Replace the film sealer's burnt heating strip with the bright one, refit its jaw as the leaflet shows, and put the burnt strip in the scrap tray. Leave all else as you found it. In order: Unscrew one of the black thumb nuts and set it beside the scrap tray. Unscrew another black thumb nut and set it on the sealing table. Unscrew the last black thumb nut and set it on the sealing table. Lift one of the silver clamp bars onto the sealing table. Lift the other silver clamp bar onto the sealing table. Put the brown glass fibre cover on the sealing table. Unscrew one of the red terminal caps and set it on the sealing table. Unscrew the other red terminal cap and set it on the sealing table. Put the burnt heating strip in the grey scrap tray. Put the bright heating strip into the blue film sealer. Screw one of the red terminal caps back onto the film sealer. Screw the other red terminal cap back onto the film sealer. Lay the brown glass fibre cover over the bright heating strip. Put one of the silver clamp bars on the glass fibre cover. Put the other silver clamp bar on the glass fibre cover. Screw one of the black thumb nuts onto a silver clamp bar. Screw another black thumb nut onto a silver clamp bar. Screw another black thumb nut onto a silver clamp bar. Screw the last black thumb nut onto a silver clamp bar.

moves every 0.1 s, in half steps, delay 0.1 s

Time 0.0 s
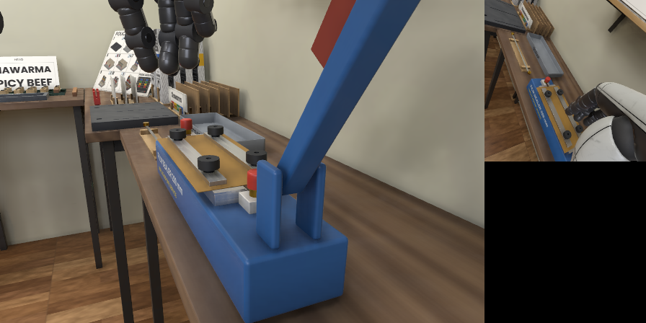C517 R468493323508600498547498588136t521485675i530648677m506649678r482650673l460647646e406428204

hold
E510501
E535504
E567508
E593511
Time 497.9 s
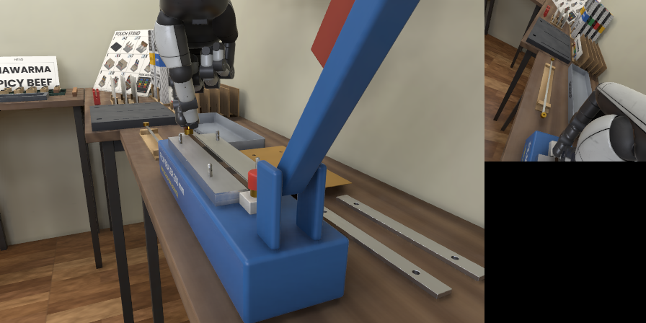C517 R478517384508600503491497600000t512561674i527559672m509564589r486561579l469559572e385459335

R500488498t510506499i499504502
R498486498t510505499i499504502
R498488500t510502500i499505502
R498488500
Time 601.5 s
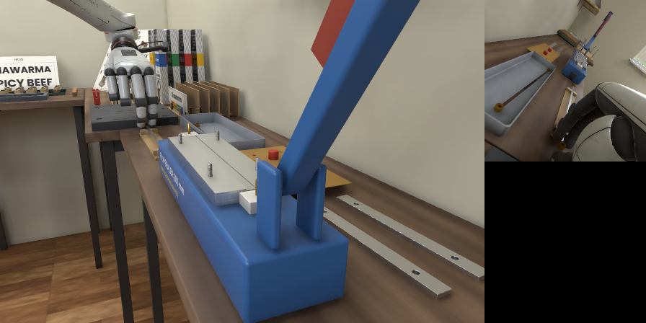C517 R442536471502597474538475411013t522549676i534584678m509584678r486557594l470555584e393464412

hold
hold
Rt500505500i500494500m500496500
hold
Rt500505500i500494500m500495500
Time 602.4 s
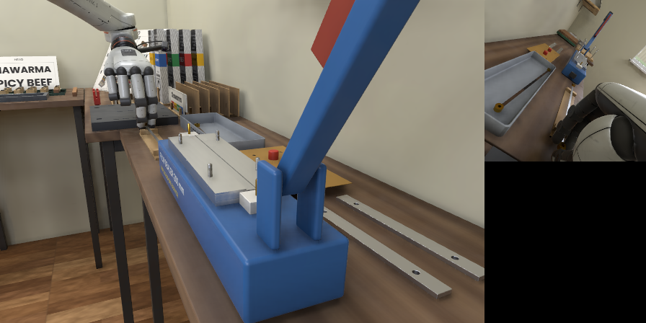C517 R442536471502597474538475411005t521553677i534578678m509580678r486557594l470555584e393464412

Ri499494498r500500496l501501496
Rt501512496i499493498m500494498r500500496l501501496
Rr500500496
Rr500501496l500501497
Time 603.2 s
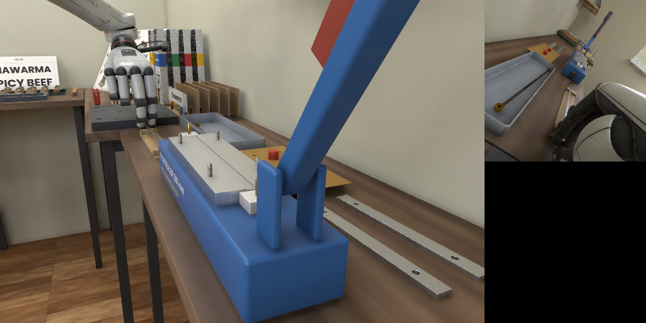C517 R442536471502597474538475411001t522556675i534577678m509579677r486558583l470558575e393464412

R499486496
R501484496498500500500r500502498l500501499
R501484496
R500488498
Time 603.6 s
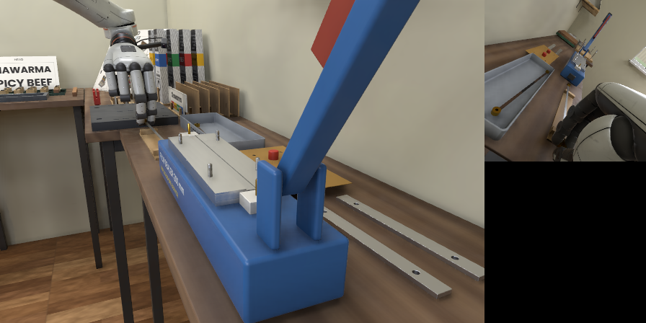C517 R442533471503597474538475411001t521556675i534577678m509579678r486559580l469559573e393463412

R498490498
R499492496498500500500
hold
hold
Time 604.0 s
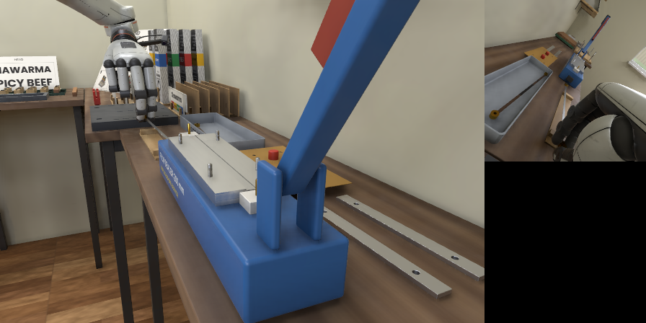C517 R442531471503596473538474411001t521556675i534577678m509580678r486560580l469559572e393463412

R498498498
hold
hold
R501490492
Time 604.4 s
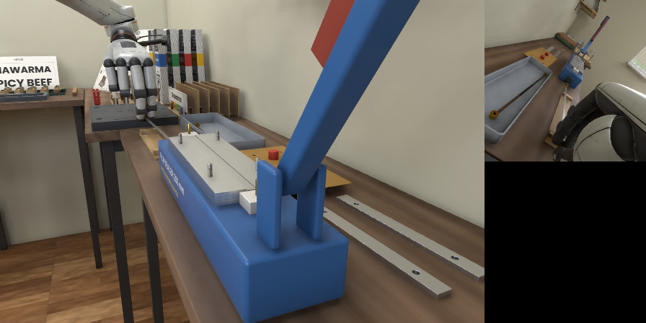C517 R442531471503596473538474411001t521556675i534577678m509580678r486560580l469559572e393463412

R504482489
R506468481
R507460475
R510448467
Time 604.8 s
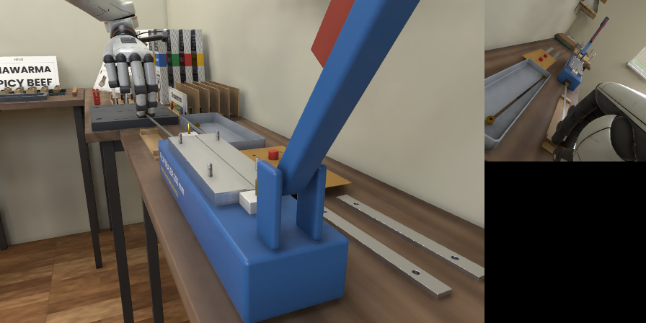C517 R443528469502596473538474411001t521556675i534577678m509580678r486560580l469559572e393460410

R513446462
R518448457
R523452453
R526460450
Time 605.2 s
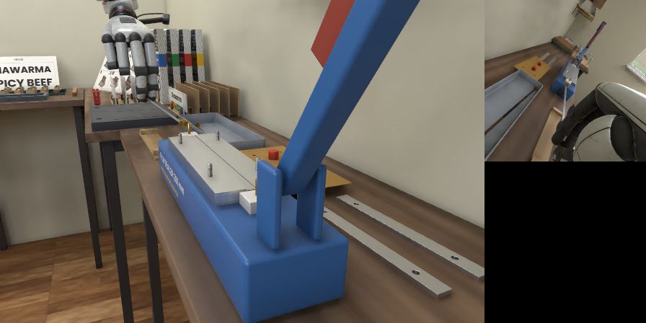C517 R446517462503596474538475411001t521556675i534577678m509580678r486560580l469559572e393448403

R529468444
R531478441
R533488441498502500500
R532496439498504498500
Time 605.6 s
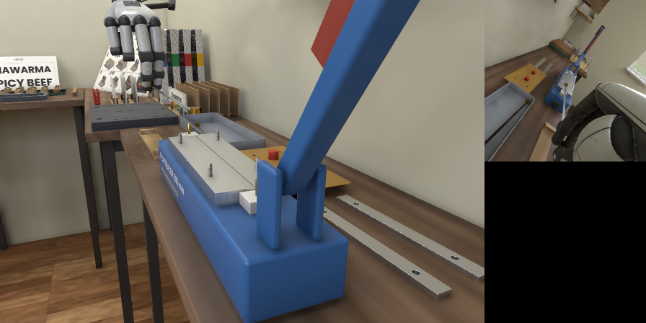C517 R453510451502596474539475411001t521556675i534577678m509580678r486560580l469559572e395438395

R530498436498504498500
R528498434498504500500
R528498436498504500500
R528502436498504500500
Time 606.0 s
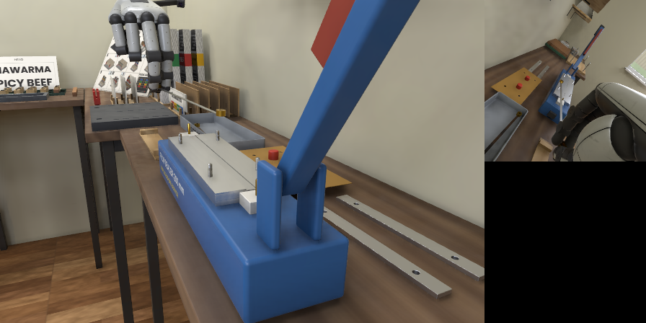C517 R460510438502596473536474410000t522557675i534576678m509580678r486560580l469559572e396432387

R526502436498504500500
R526500436498504500500
R528498436498504498500
R530498434498504498500
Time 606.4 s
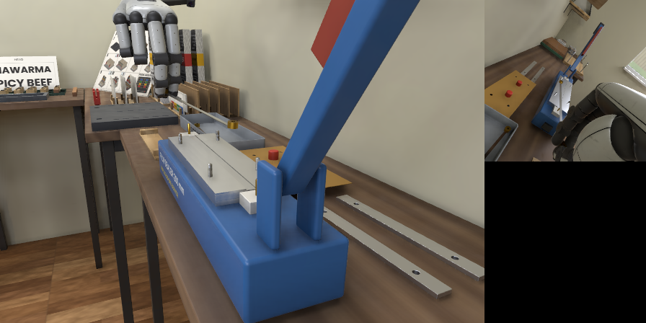C517 R466511424501596473534474410000t522557675i534576678m509580678r486560580l469559572e398427380

R530498434498504500500
R528500434500504500500
R526500434500504500500
R523502433
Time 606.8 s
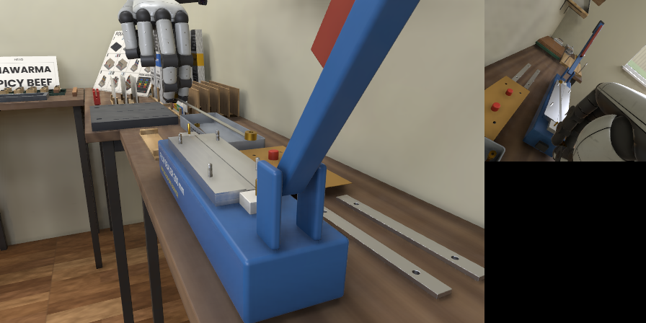C517 R473511411501596473531474409000t522557675i534576678m509580678r486560580l469559572e399423373

R522504437498502498500
R516502444
R513500452498502500500i499496498m499493496r500501499
R511498463
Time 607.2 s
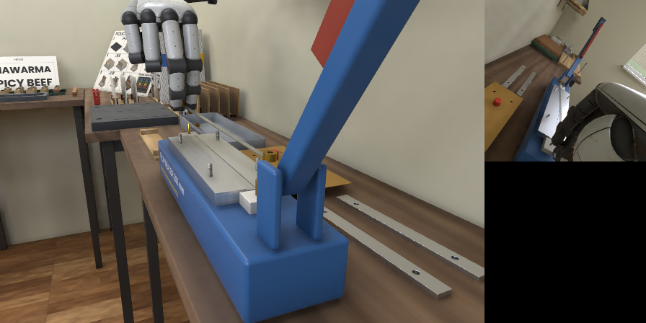C517 R478512398500596473530474408000t522558675i534575677m509580678r486560580l469559572e399420366

R511498476
hold
hold
R498498498
